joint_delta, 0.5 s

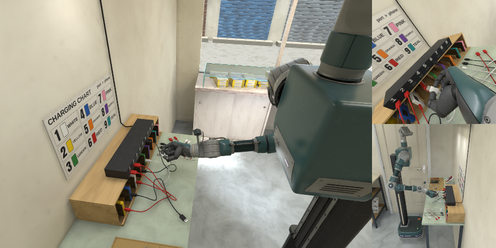R joints -29 24 3 111 -24 -17 131, 451 -270 129, 78 51 -36, 51 -85 -9, 4, tips 18 33 106, 18 59 108, 7 45 62, -11 43 56, -22 42 51. Torso joints 903. Base. Camera 285 386 731, 8 -84 -54, -99 -12 3

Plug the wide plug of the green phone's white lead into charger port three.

R650479397570571023436496t500506497i501492496m500500501r500500500l500500500 B500500500
